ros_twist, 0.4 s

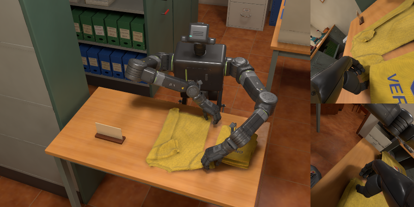R 348 102 23, 0 1 -100, 10 99 1, 28, tips 15 25 124, 21 68 126, 4 68 125, -12 68 121, -28 70 109. L 658 137 23, -1 0 -100, -14 99 0, 28, tips 15 -25 124, 21 -69 125, 4 -68 125, -13 -69 122, -28 -71 109. Base. Camera 1717 157 1260, -75 -20 -64, -22 98 -5

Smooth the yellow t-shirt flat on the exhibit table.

right_twist: {linear: {x: 0.001, y: 0.001, z: -0.014}, angular: {x: 0.00, y: 0.00, z: 0.00}}
right_gripper: {position: 0.029}
right_thumb: {thumb_x: 0.000, thumb_y: 0.000, thumb_z: 0.000}
right_index: {index_x: 0.000, index_y: 0.000, index_z: 0.000}
right_middle: {middle_x: 0.000, middle_y: 0.000, middle_z: 0.000}
right_ring: {ring_x: 0.000, ring_y: 0.000, ring_z: 0.000}
right_little: {little_x: 0.000, little_y: 0.000, little_z: 0.000}
left_twist: {linear: {x: 0.000, y: -0.002, z: -0.013}, angular: {x: 0.00, y: 0.00, z: 0.00}}
left_gripper: {position: 0.029}
left_thumb: {thumb_x: 0.000, thumb_y: 0.000, thumb_z: 0.000}
left_index: {index_x: 0.000, index_y: 0.000, index_z: 0.000}
left_middle: {middle_x: 0.000, middle_y: 0.000, middle_z: 0.000}
left_ring: {ring_x: 0.000, ring_y: 0.000, ring_z: 0.000}
left_little: {little_x: 0.000, little_y: 0.000, little_z: 0.000}
cmd_vel: {linear: {x: 0.000, y: 0.000}, angular: {z: 0.000}}
